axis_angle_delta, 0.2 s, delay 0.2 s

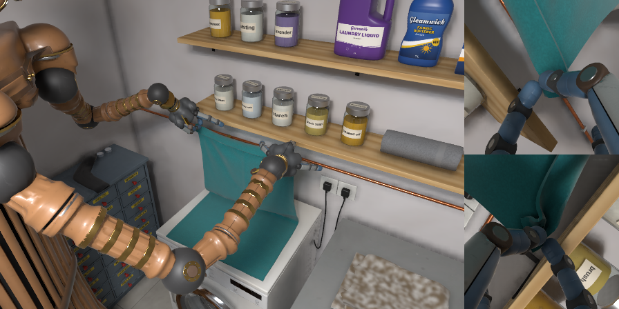R 845 191 1280, 48 78 -40, 41 21 89, 1, tips 0 -6 176, 116 0 177, -1 14 178, -124 0 174. L 530 505 1295, 53 40 -75, -36 -70 -62, 0, tips 0 9 175, 116 0 177, 3 -10 176, -115 0 177. Camera 445 -861 2014, 14 83 -55, 98 -19 -3

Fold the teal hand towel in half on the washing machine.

right position: 0.0 0.0 -2.3; rotation: 0.61 -0.76 -0.23 0.1; gripper: 0.0; thumb: 0.0 1.7 -1.2; index: 0.0 0.0 0.0; middle: 0.1 -3.0 -2.1; ring: -0.6 0.0 -0.4
left position: 0.0 0.0 -2.4; rotation: 0.81 0.24 0.53 0.1; thumb: 0.0 -1.5 -1.0; index: 0.0 0.0 -0.1; middle: -0.3 2.5 -1.8; ring: 0.0 0.0 0.0
